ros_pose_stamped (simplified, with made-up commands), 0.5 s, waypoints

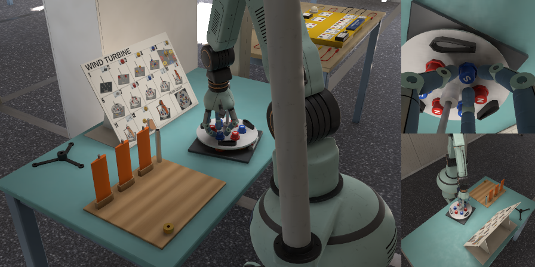R 271 -200 76, 0 -9 -100, 100 7 -1, 28, tips 0 -23 147, 19 11 146, -19 11 146. Base. Camera -242 794 713, 44 -75 -50, -86 -50 0
pose: {position: {x: 0.2705, y: -0.1997, z: 0.0757}, orientation: {x: 0.680, y: 0.732, z: -0.033, w: 0.030}}
gripper: {position: 0.0285}
thumb: {thumb_x: 0.0000, thumb_y: -0.0225, thumb_z: 0.1467}
index: {index_x: 0.0194, index_y: 0.0108, index_z: 0.1464}
middle: {middle_x: -0.0190, middle_y: 0.0111, middle_z: 0.1465}
base: {forward: 0.0000, left: 0.0000, turn_left: 0.000}

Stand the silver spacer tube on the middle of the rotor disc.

pose: {position: {x: 0.2842, y: -0.1537, z: 0.1223}, orientation: {x: 0.614, y: 0.789, z: -0.026, w: 0.023}}
gripper: {position: 0.0282}
thumb: {thumb_x: 0.0000, thumb_y: -0.0218, thumb_z: 0.1467}
index: {index_x: 0.0198, index_y: 0.0111, index_z: 0.1469}
middle: {middle_x: -0.0193, middle_y: 0.0107, middle_z: 0.1465}
base: {forward: -0.0001, left: 0.0000, turn_left: 0.000}
